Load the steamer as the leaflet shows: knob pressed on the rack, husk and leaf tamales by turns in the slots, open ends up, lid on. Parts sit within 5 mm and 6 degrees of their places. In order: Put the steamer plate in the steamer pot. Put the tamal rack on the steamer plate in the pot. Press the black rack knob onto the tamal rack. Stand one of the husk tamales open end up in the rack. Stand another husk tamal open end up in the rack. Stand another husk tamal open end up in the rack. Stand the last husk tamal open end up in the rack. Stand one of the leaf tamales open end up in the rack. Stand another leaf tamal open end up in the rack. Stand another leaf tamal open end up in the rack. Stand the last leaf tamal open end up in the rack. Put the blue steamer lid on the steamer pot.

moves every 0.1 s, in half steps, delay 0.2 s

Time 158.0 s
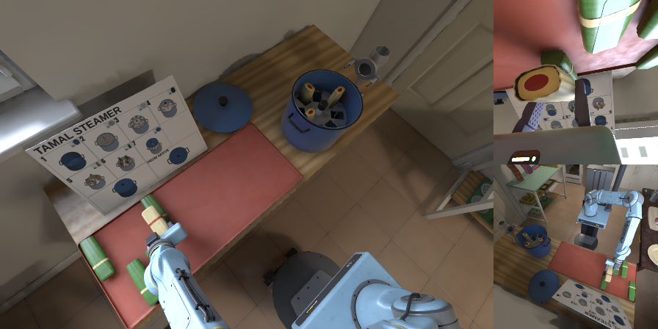C568 R446693267460579546424499435044e515599205

R574500525
R574500525
R574500525
R576500524
R575500523
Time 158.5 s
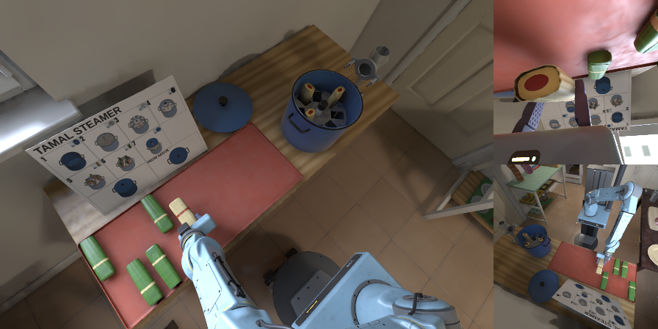C568 R468692275460579546424500435044e522585216

R575504523
R571510522
R567522521
R564532522
R555540518
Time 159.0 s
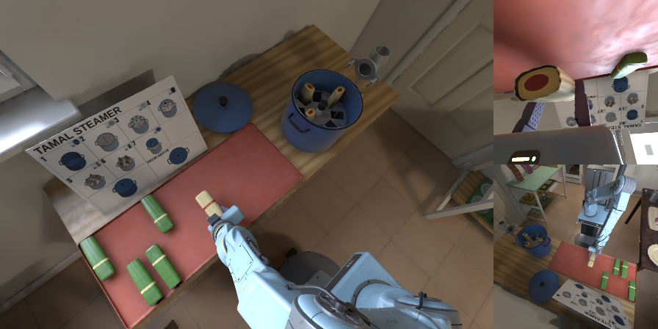C568 R486694280460579546424500435044e527580226

R544544512
R527540508
R512530503
R502516501
R500504500
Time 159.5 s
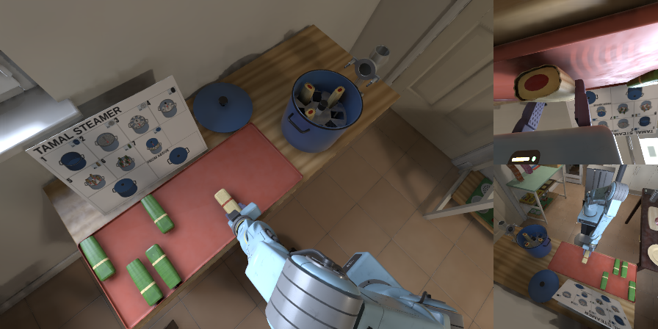C568 R500705285460579546423500436044e525587237

hold
hold
R500500500500500500514
R500502500500500500512
hold
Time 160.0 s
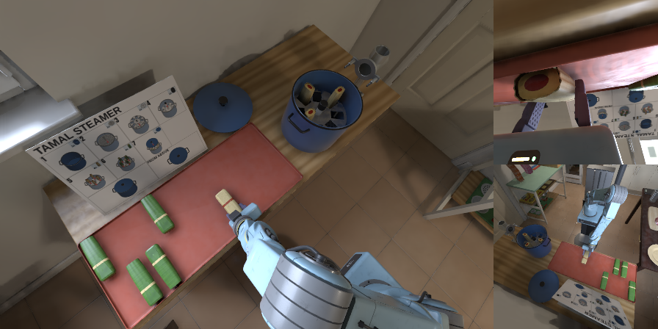C568 R500706285460579546424500436044e524588238

hold
hold
hold
R497498497503500503500
R495496495507500506500
R498496493512500510500
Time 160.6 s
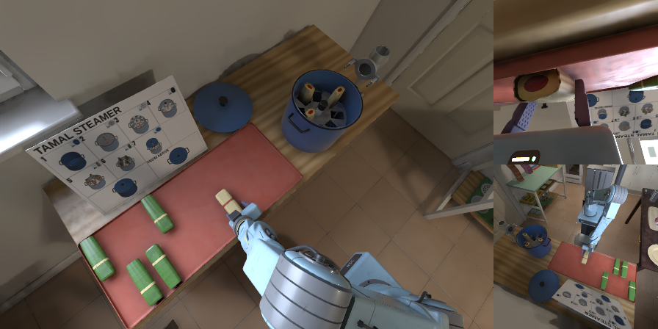C568 R499706284460579547424499436057e524588237

R502498492518500516500
R507498490524500519500e469538464
R510498486526500520500e467544462
R510498486525500522500e468550466
R512500487525500522500
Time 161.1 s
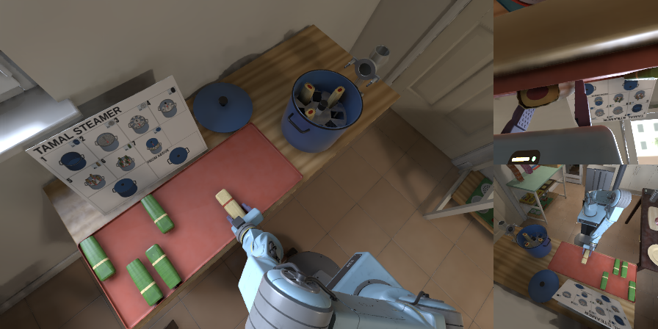C568 R500705282451565558424500435057e519593231

R512500489525500522500
R509498490525500522500
R505498495525500522500
R502498499524500519500
R502500501524500519500
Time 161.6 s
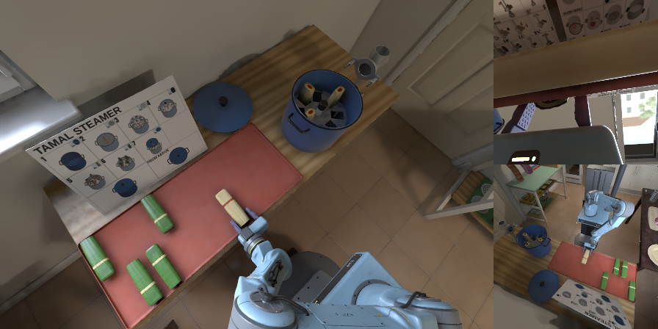C568 R503705279440537571424500435057e510611221

R503500503524500519500
R503500503517500515500
R503500503509500511500
R504500501505502505500
R502500501
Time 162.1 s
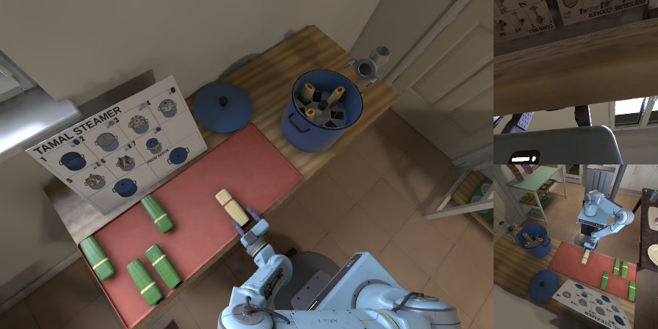C568 R504705280436515575424500435057e506626215

hold
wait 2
R500500500500500500460
R500500500500500500460
R500500500500500500460
R500500500500500500460
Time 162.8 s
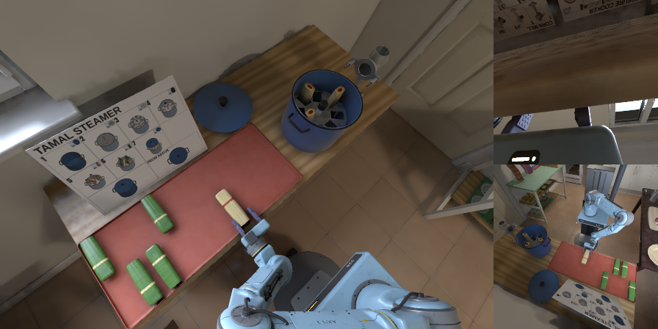C568 R504705280436514576424500436055e506626215

R500500500500500500490
R500500500500500500490
R500500500500500500490
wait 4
R498494501495500496500
R497486503488500490500
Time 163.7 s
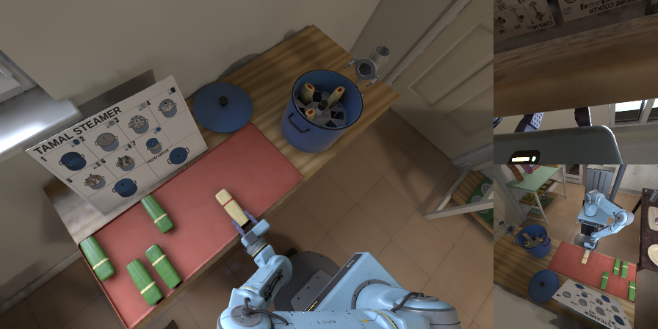C568 R504705280436514576424500436042e506626215

R498476508482500484500
R495468509477500479500
R493464510474498476500
R491464510472498475500
R490466512472500475500
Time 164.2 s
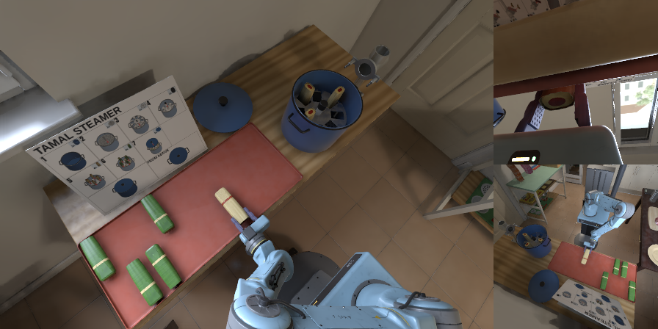C568 R503698281440537571424500435042e513603223

R488468513472500475500
R485466517472500475500
R484470518471500477500
R484472518472500475500
R486474521472500475500
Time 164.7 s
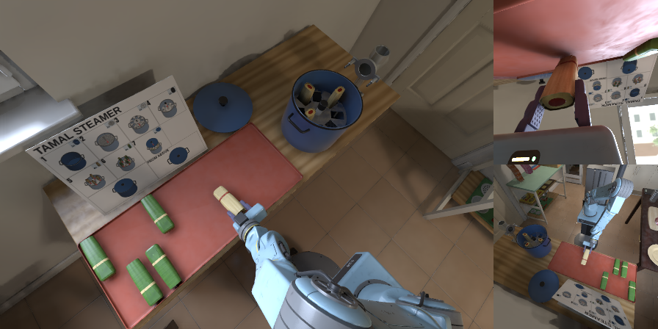C568 R500691285450564558424500435042e526582229

R484476520472500475500
R481478522472500475500
R481478524472500475500
R483472524473502478500
R485448525472502480500
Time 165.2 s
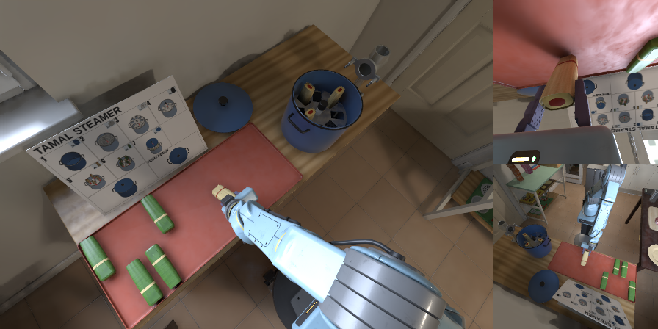C568 R495684291468587537424500435042e539570238

R488422521474500480500
R494408521476500481500
R500408521476500481500
R511406526477498479500
R523408527477494479500
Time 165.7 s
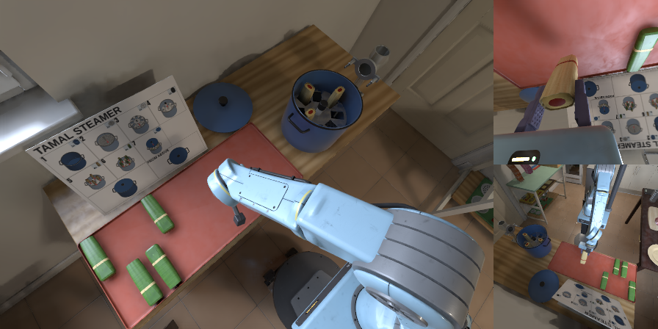C568 R492666297486598516423500436042e548566248

R532416526477488479500
R544424527477484479500
R557434525482478482500
R565442520487474488500
R543466510493484494500
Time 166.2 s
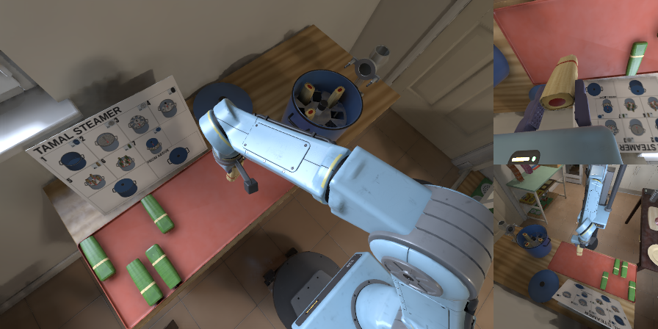C568 R501643304506600495430500428042e554565255

R513490504499494498500
hold
hold
R540480505498486499500
R576460511498472499500
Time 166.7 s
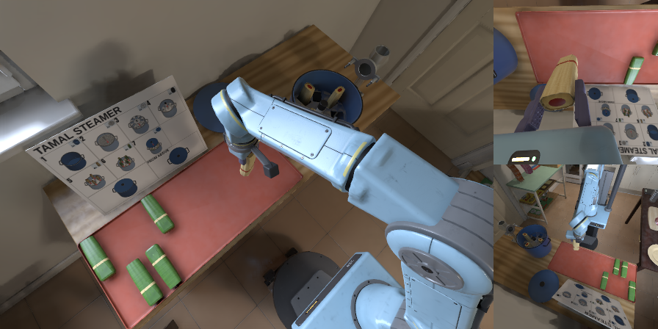C568 R508637306510599492438500421042e559563256

R595454518500466500500
R590462519501464498500
R588470521501462498500
R591474524500462500500
R590480527500464500500
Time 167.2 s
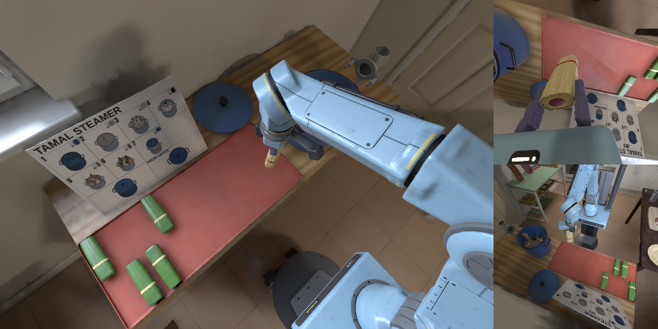C568 R528628310513599494462500408042e571555254

R586486533501462498500
R583488536501462498500
R584490540500462500500
R582494542500464500500
R579498545500464500500
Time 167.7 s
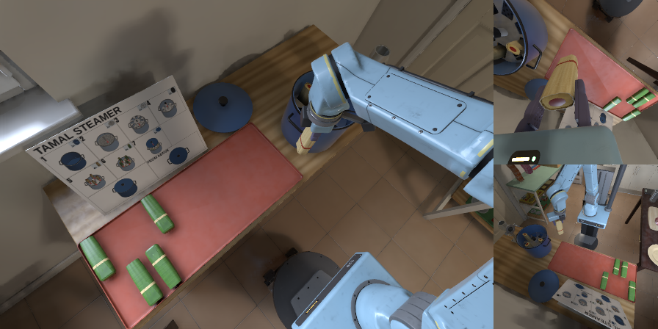C568 R552623319514599499497500400042e583550252

R579500551500462500500
R579500558500462500500
R576500561502464501500
R575498567502464501500
R574498569500464500500
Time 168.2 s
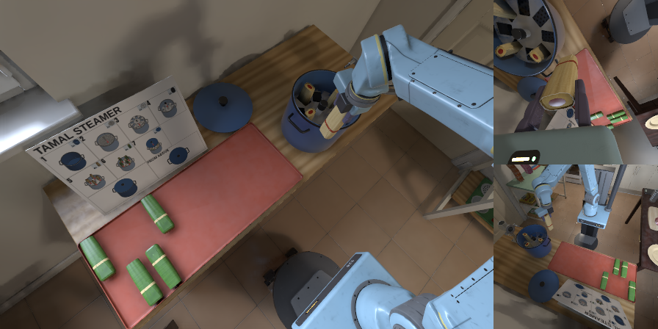C568 R574623333514599504531499405042e592550256

R571500572501464498500
R567508573501468498500
R561522569500472500500
R542548551502484501500
R525568530502492501500
